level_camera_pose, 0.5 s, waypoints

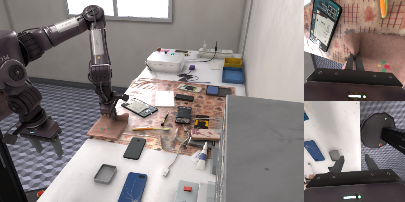R -330 510 600, 4 98 17, -96 0 27, 64. L -192 642 1007, 9 93 35, -25 37 -89, 7. Camera 670, -1 49 87, 100 1 0
R418627400504598517404500527064 L452660502509593535475537411007

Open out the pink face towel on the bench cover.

L453661504510593536475538411040
